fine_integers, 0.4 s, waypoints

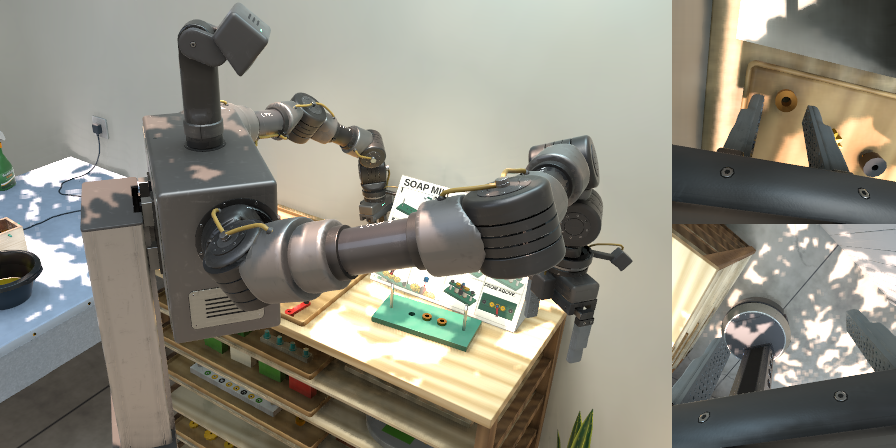R 532 -353 373, 0 0 -100, 0 -100 0, 110. L 588 528 59, 10 -13 -99, -79 -62 0, 38. Base. Camera -67 -1075 1029, 27 84 -47, 95 -30 2
53242,-35301,37310,-31411,5,15,11000,58798,52761,5859,27489,-13359,2328,3781,0,0,0

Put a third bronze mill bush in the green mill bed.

53250,-35328,37293,-31410,5,16,11000,58555,52487,2674,27503,-13355,2340,3781,35,1,0
